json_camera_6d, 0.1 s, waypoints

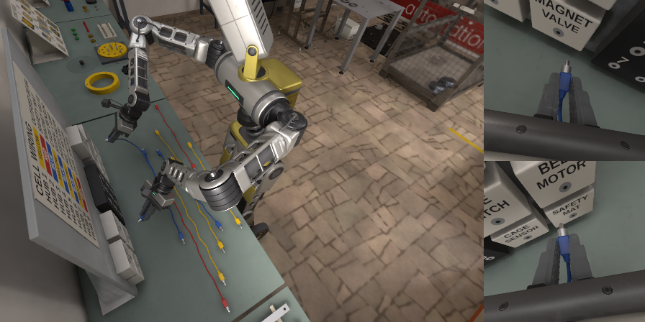R -519 -93 972, -69 59 41, -31 -76 57, 13. L -344 192 868, -55 79 27, -71 -61 34, 13. Base. Camera 1743, 8 -59 -80
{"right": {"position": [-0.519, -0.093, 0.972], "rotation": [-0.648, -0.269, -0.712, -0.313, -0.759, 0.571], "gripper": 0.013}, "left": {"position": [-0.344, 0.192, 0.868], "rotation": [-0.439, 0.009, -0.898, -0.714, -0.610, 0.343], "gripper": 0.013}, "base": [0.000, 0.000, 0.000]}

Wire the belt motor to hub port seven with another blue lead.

{"right": {"position": [-0.535, -0.106, 0.978], "rotation": [-0.599, -0.174, -0.782, -0.456, -0.729, 0.511], "gripper": 0.000}, "left": {"position": [-0.370, 0.177, 0.896], "rotation": [-0.524, -0.073, -0.848, -0.599, -0.677, 0.429], "gripper": 0.000}, "base": [0.000, 0.000, 0.001]}
